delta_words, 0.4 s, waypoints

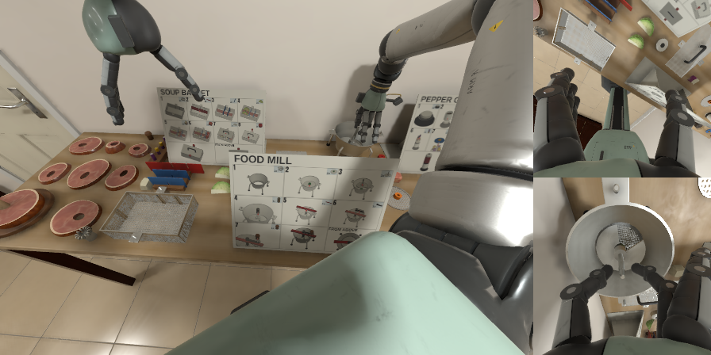R 369 418 606, -6 100 -5, -4 -6 -100, 26, tips 0 -23 145, 23 98 134, 0 21 147, -23 103 129. L -211 173 337, 0 100 0, 89 0 45, 126, tips 0 76 145, 23 -74 147, 0 -74 147, -23 -74 147. Base. Camera 567, 0 77 64, 100 0 0

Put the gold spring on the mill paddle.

R up 46 open 1t500500500i500502498m500500500r500499500 L right 0 B500500500
